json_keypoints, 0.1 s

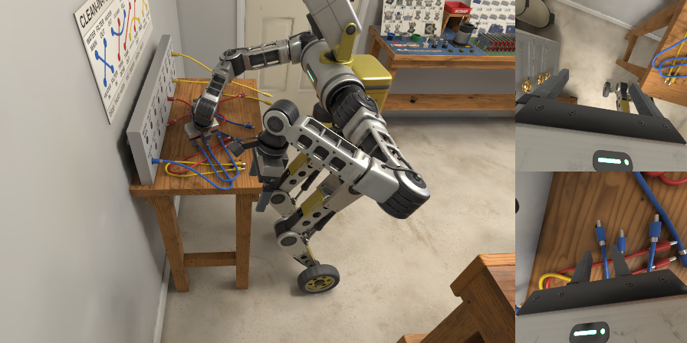R 487 -61 821, 18 -36 -91, -89 -46 0, 34. L 337 380 1012, 20 0 -98, 0 -100 0, 110. Base. Camera 442 920 1590, -14 -71 -69, -99 15 4
{"right": {"points": [465.1, -17.2, 930.7, 511.2, -48.5, 821.1, 463.1, -73.4, 821.3]}, "left": {"points": [313.7, 379.5, 1129.4, 337.1, 314.6, 1011.7, 337.2, 444.6, 1011.8]}, "base": [0.0, 0.0, 0.000]}

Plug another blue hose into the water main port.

{"right": {"points": [477.7, -31.1, 932.6, 524.0, -62.5, 823.1, 475.9, -87.5, 823.3]}, "left": {"points": [313.8, 379.4, 1129.1, 337.2, 314.5, 1011.4, 337.3, 444.5, 1011.5]}, "base": [0.1, 0.1, 0.000]}
